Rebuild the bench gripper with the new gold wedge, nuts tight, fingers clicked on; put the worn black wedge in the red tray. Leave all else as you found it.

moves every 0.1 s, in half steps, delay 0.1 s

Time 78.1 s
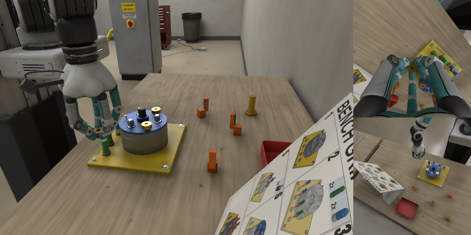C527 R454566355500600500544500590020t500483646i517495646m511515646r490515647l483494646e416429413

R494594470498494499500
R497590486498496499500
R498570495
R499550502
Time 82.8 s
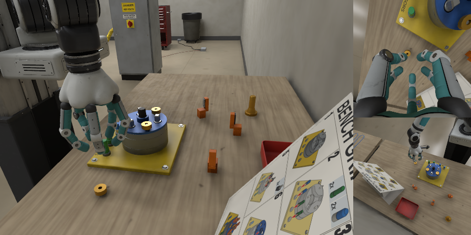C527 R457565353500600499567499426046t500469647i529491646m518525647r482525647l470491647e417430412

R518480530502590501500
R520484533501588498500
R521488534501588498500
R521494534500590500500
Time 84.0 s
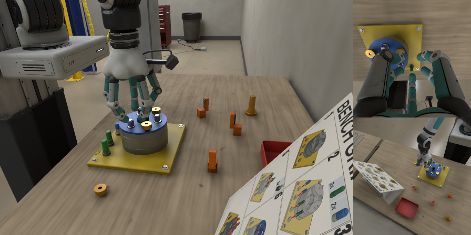C527 R472562375500600500405500469046t500469647i529491646m518525647r482525647l470491647e419427422

R521504534500590500500
R518512530501586498500
R511528517501560498500
R504542506500532500500
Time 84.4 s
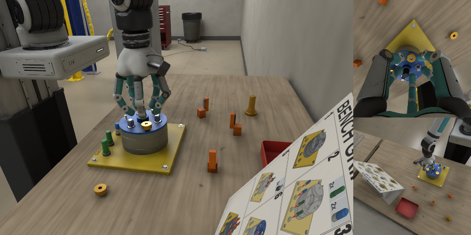C527 R477564381500600500406500533046t500469647i529491646m518525647r482525647l470491647e421427424

R499530502500514500500
hold
hold
Rt500502500i499500500m499498500r499498501l503501500
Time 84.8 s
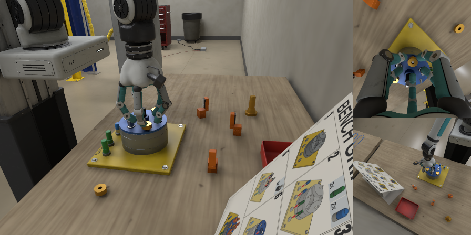C527 R477569382500600500409500542045t500469647i529491646m518525647r483525646l470491647e425429422

Rt500506500i495501500m497495500r501496501l506502500
Rt500509500i492502500m495492500r503493500l509503500
Rt500511500i490503500m493491500r505491500l511503500
Rt500511500i489504500m493490500r507490500l511504500
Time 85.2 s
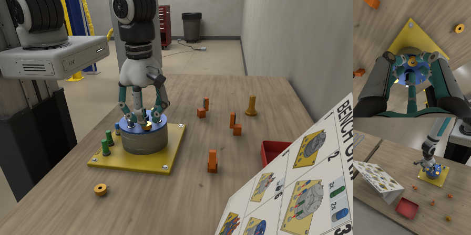C527 R477569382500600500409500542033t500476647i524492647m515520647r485521647l477493647e424429422

Rt500506500i495502500m496495499r503495500l506502499
Rt500505499i495502499m497495499r504495499l505502499
Ri496501498m497496498r503496498l505502498
Rt500508496i489504494m493490494r507490494l512504494
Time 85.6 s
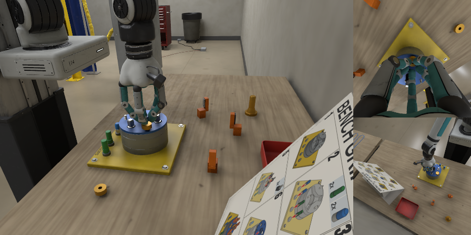C527 R477569382500600500409500542015t500485647i516495647m509512647r490513647l485495647e424429422

Rt500501500i498501500m499500500r501499500l501500500
Rt500503499i496501499m497497498r503496498l504501498
Rt500498501i503499502m502503502r499502502l497499502
Ri501500501
R498500499
R498504499
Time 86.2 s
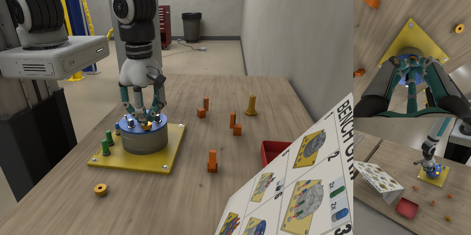C527 R477569382500600500409500542011t500486646i513496646m508511646r492511647l488496646e424429422

R498510499
R498518499
R498522499500492500500
R497518501500456500500
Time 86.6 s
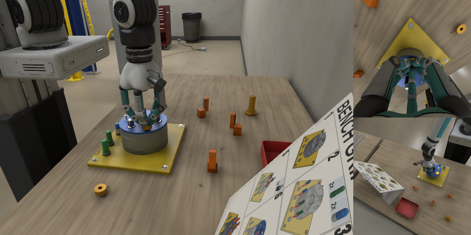C527 R477571382500600500408500540011t500486646i513496646m507511646r492510646l487496647e426430421

R499518502500418500500
R500518500502402501500i500500501
R500518500502398501500m502501502
R500518500501398498500i501499502r500502502
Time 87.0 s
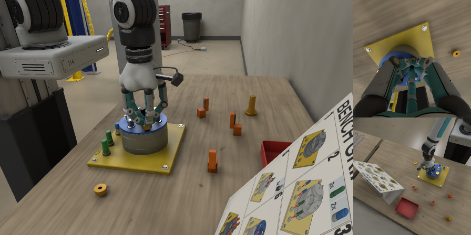C527 R477571382500600500404500473011t500486646i513496646m507511646r491510646l487496647e426430421

R500518500501398498500r501503502
R500518500502398501500m503501502
R499518502502398501500m504501502
R499518502502398501500i502498502
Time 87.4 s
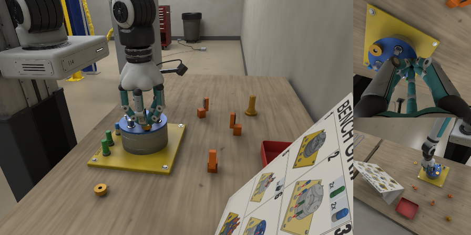C527 R477571381500600499442499418010t500486646i512496646m506511646r491510646l487496647e426430421

R499518502502398501500i503498502m505501502r502504502
R501518503502396501500
R501518503502398501500
R501518503502398501500i504498503m506502503
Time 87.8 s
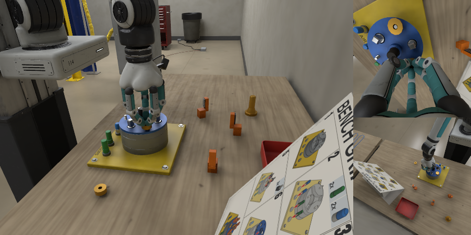C527 R477571381500600499526499403010t500486646i512496646m506510646r491510646l487495647e426430421

R501518503502398501500r502505503
R499518502502398501500i505498503
R499518504502398501500m507503503r503506503
R499518504501398503500
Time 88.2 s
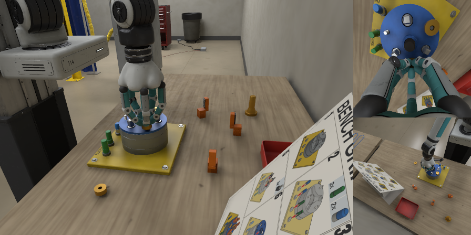C527 R477571381501600499581499441010t500486646i512495646m507510646r491509646l486495647e426430421

R499518504501398503500i506499503r502508503
R499520504501396503500m506504503
R499520504502398501500
R498520506502398501500m506505503r502509503
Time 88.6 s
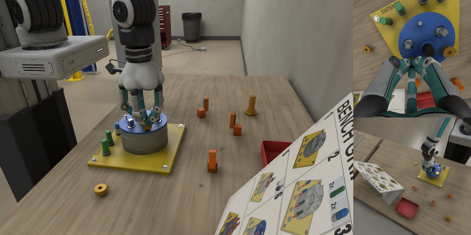C527 R477571381501600500597499525010t500486646i513495646m508510646r492509646l486495647e426430421

R498520506499398502500i506499503r502510502
R499520504499398502500r501510502
R499518504499398502500i506499503m506505503
R497518503500398500500
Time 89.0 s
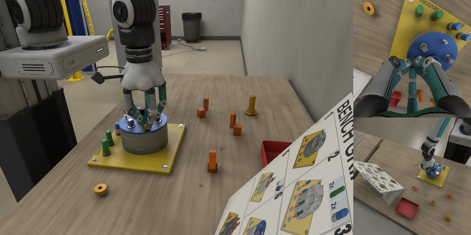C527 R477571381500600500560500580011t500486646i513495646m508510646r494512646l486496647e426430421

R497518503500396500500m506506503r499504502
R497518501500398500500r498496500
R497518501500398500500i507499504m506506504r498494498
R499518502500398500500r499494498
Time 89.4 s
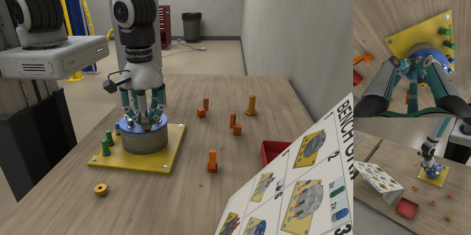C527 R477571381500600500476500597013t500486646i513496645m508511645r492515648l487496647e426430421

R499518502500408500500i507498505m507505505
R497518501500444500500
hold
hold
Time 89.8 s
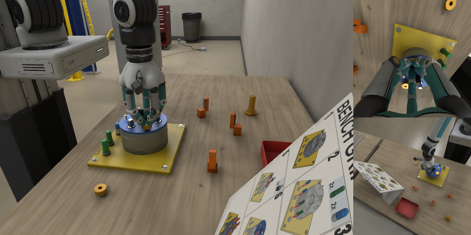C527 R477571382500600499437501578012t500486646i512497646m508511646r491512647l487496647e426430421

R497516501
R497506501i508497505
R497498501503506499500
R497496501503542499500
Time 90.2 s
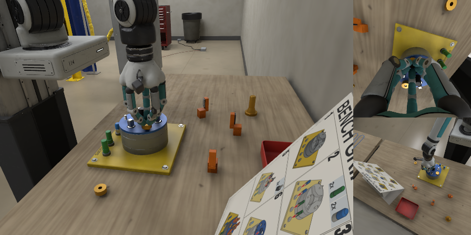C527 R477571382500600499438500578013t500486646i513497648m510512648r491511647l487496647e426429421

R496498499500582500500i507497503m500501500
R496500500500598500500i506498501m495497497
R497500501500600500500i499501498m495496497
R498498499500602500500i495502496
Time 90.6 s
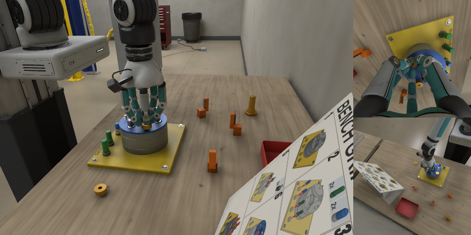C527 R477570382500600500493500600014t500486646i519493650m511514648r491511647l487496647e425429421

R498500499500602500500i494502497m498498499
R498500499500600500500
R498498499500600500500
R497498501500602500500
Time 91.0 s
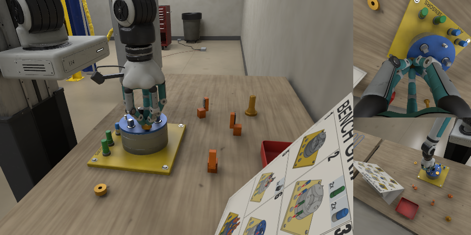C527 R477570382500600500573500569012t500486646i514496647m509511647r491511647l487496647e425429421

R497500501500602500500
R500500500500600500500
R500500500500600500500
R497498501500600500500
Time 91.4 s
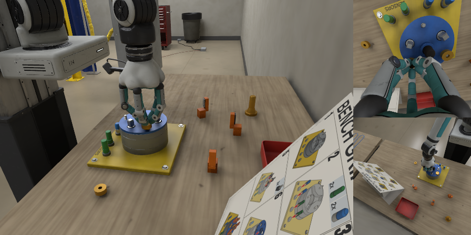C527 R477570382500600500600500498012t500486646i513496647m508511647r491511647l487496647e425429421

R497498501500600500500
R498500499500600500500
R498500499500602500500
R498498499500602500500
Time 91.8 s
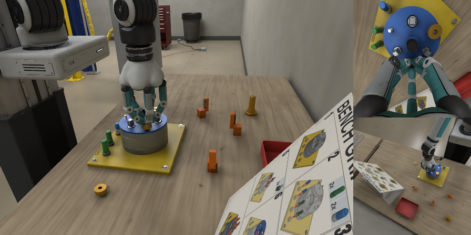C527 R477570382500600500576500435012t500486646i513496647m508511647r491511647l487496647e425429421

R498498499500600500500
R498500499498600499500
R497500501498600499500
R497498501501600498500
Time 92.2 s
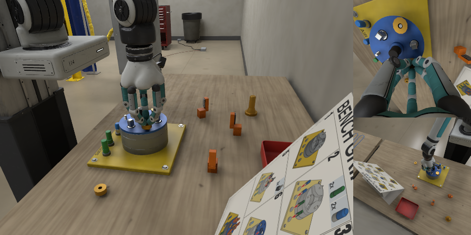C527 R477570382500600500509500400012t500486646i513496647m508511647r491511647l487496647e425429421

R497498501501602498500
R498498499500602500500
R498498499500600500500
R497500501500600500500
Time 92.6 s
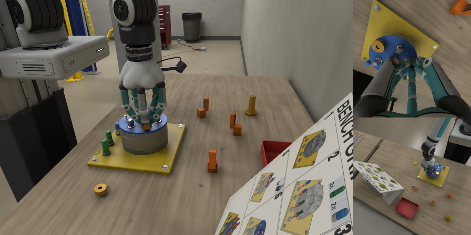C527 R477570382500600500436500423012t500486646i513496647m508511647r491511647l487496647e425429421

R497500501500600500500
R498498499500600500500
R498498499500602500500
R497498501500602500500
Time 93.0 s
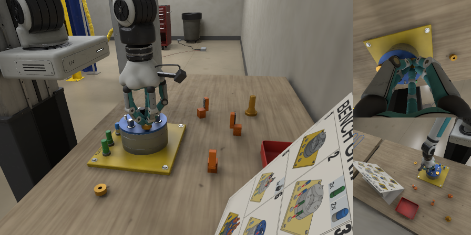C527 R477570382500600500400500490012t500486646i513496647m508511647r491511647l487496647e425429421

R497500501500590500500
R498506499500552500500
R498512499500508500500
R498510499500456500500
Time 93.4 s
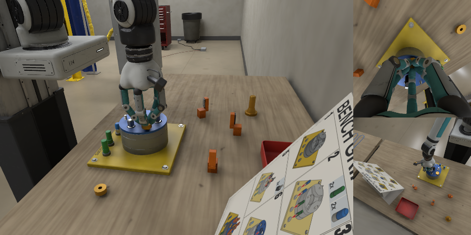C527 R477571382500600500408500540012t500486646i512496646m507511646r491511647l487496647e426429421

R499508502500414500500
R499508502500398500500i502500501m502500501
R499508502501396498500
R499508502503396499500m503500501
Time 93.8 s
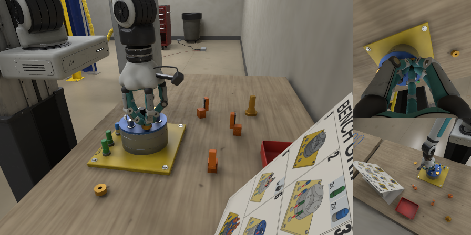C527 R477571382500600499402500481012t500486646i512496646m507512646r491511647l486496647e426429421

R500508500502396501500i502499501r501500500
R500508500500396500500
R499508502500396500500i503499502m504500502
R499508502502398501500i503498502
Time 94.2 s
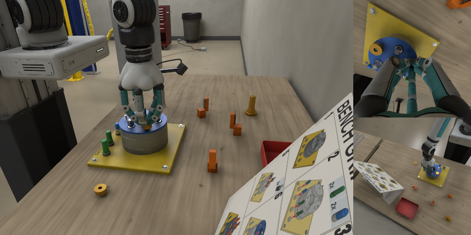C527 R476571381500600499452499412012t500486646i512497646m506512646r491512647l486496647e426429421

R499508502502398501500m505499502l501500499
R499508502502396501500i504498502
R501508503502396501500m506500502
R501508503502396501500i504498503
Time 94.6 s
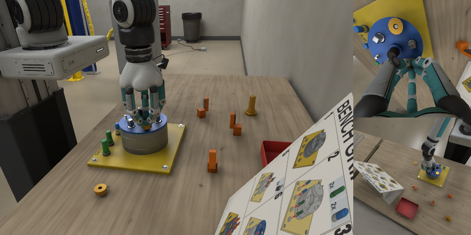C527 R477571381500600500518500402011t500486646i512496646m506511646r491512647l486495647e426429421

R499508504500396500500i505498503m507500503
R499508504500396500500m508501503l502501499
R499508504502396501500i506498503
R499508504501396503500m508502503
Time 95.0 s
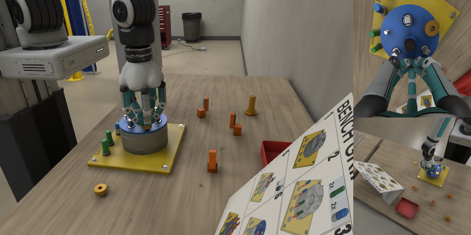C527 R477571381501600500587499451011t500486646i511496646m507510646r492512647l485495647e425429421

R499508504499398502500i507499504l503502499
R499508504500398500500
R497508503500396500500m508503503l503502498
R497508503499396502500i507499503
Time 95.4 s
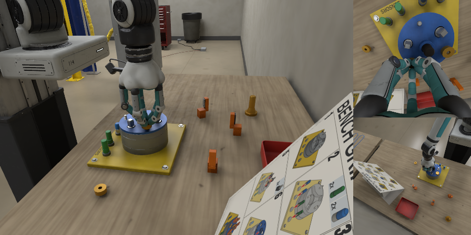C527 R477571381501600500596499526011t500486646i512496646m508510646r492512647l486495647e425429421

R497508503499396502500i507499503m507504503l503502498
R497508503500396500500i507499503
R497508503500396500500
R497508503500396500500i507499503m506505503l500500501
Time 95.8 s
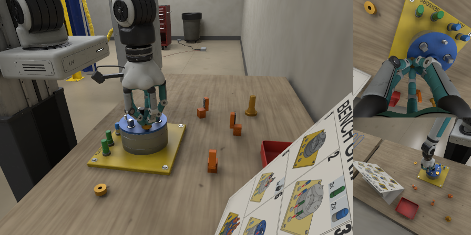C527 R477571381501600500558500581012t500486646i513496646m509510646r492512647l488497646e425429421

R497508503500396500500m505505503l499499501
R496510500500396500500
R496510500499396502500i506498503l499499500
R496508500500398500500m504505503
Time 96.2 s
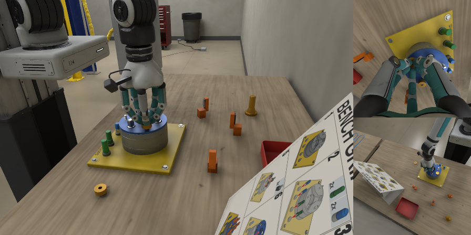C527 R477571382500600500474500597012t500486646i514497646m509511646r492512647l487496646e426429421

R497508501500410500500
R496508500500448500500i505497503
Rm504505503
Ri504496503
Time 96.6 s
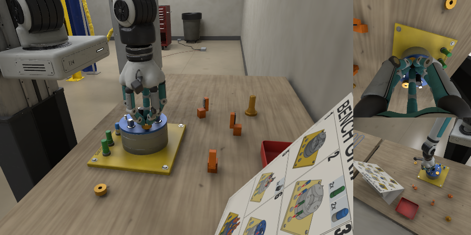C527 R477571382500600500438500578012t500486646i514497646m509511646r492512647l487496646e426429421

R498508499i504496504
Ri504495504m504505503
R497500501
R497496501500510500500i505494503m501502501
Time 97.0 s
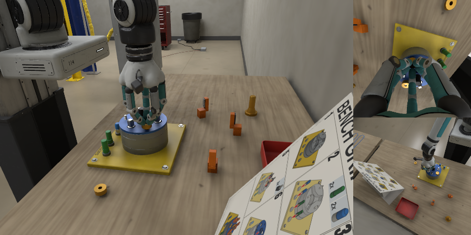C527 R477570382500600500438500578014t500486646i513497647m511514648r492512647l487495646e426429421

R498498499500548500500m497497498
R498498499501584498500
R498498499501598498500i498502498m497497498
R498498499500602500500i496503497
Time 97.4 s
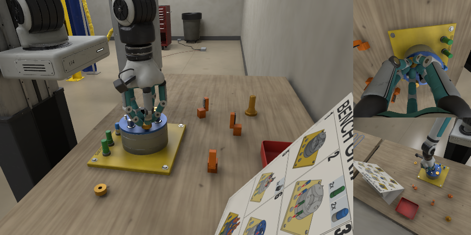C527 R477570382500600500488500599013t500486646i517492649m509512647r492512647l487495646e425429422

R498500499500602500500i496503497
R497500501500600500500
R497498501500600500500
R498498499500600500500
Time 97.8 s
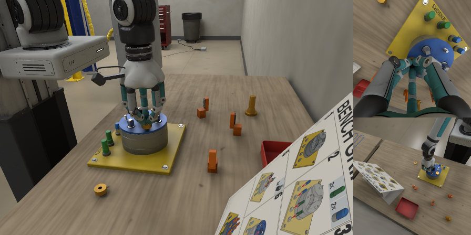C527 R477570382500600500561500579012t500486646i514495647m508512647r492512647l487495646e425429422

R498498499500602500500
R497500501500602500500
R499500502500600500500
R498498499500600500500
